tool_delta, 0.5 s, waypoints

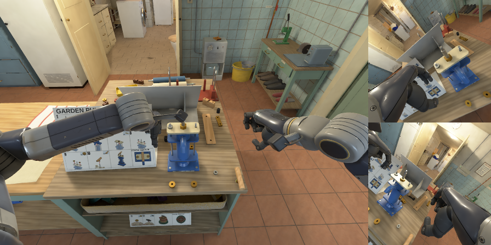R 200 385 353, -18 95 25, -27 -30 91, 20, tips 17 22 106, 17 71 108, 6 43 74, -10 40 66, -21 39 60. L -97 442 398, 0 100 0, 4 0 -100, 45, tips 15 -16 124, 23 -77 125, 6 -77 125, -10 -40 66, -21 -39 60. Base. Head 0 43. Camera 717, 0 68 73, 100 0 0

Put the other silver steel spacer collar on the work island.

R499500500500500500501t500499500i500501500m500500499r500500500l500500500 L540424491500500502501t500500500i500500500m500500500r500500500l500500500 B500500500
